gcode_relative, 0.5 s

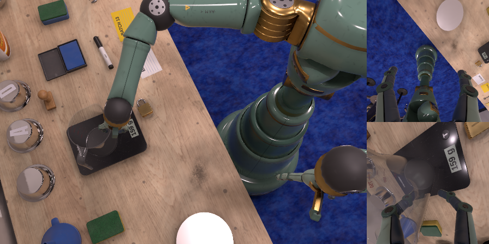R 372 -482 118, 10 -24 -97, -38 89 -26, 28, tips 0 -20 96, 0 19 96. L 399 -10 405, 0 0 -100, 0 -100 0, 83, tips 0 50 96, 0 -49 97. Camera 563 -187 1050, -29 -12 -95, -36 93 -1

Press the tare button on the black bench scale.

T1 G91 G1 X0.0 Y0.2 Z19.1 A0.0 B0.0 C0.0 S29.8
